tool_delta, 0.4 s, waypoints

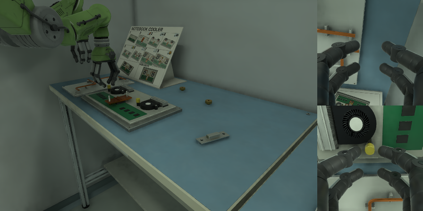R -223 239 827, 0 100 0, -76 0 -65, 22, tips 19 -19 147, 18 19 147, -18 18 147, -18 -18 146. L -382 175 1019, 0 100 0, -74 0 68, 29, tips 18 23 146, 18 -22 147, -18 -23 146, -18 23 146. Base. Camera 283, 0 39 92, 100 1 0

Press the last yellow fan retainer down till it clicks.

R500500491500500500501t500500500i500500500m500500500r500500501 Lt500500500i500500500m500500500r500500500 B500500500
